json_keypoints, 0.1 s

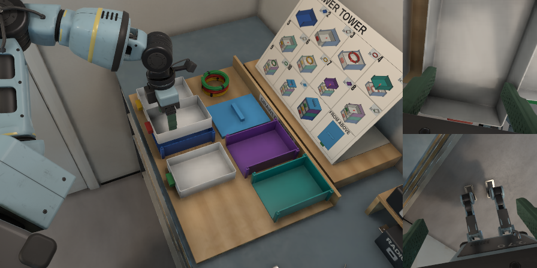R 364 33 1188, 0 0 -100, 0 -100 0, 110. L 224 611 941, 6 -7 -100, 59 -80 9, 81. Camera 466 34 1644, -15 61 -78, 97 25 0
{"right": {"points": [363.6, 33.4, 1308.1, 363.7, 98.4, 1188.1, 363.8, -31.6, 1188.1]}, "left": {"points": [217.3, 619.1, 1060.9, 254.2, 570.8, 945.8, 194.4, 651.7, 936.9]}}

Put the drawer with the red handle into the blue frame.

{"right": {"points": [363.5, 33.3, 1308.1, 363.7, 98.3, 1188.2, 363.7, -31.7, 1188.1]}, "left": {"points": [216.7, 619.6, 1053.1, 262.2, 559.9, 939.3, 185.4, 663.5, 927.9]}}
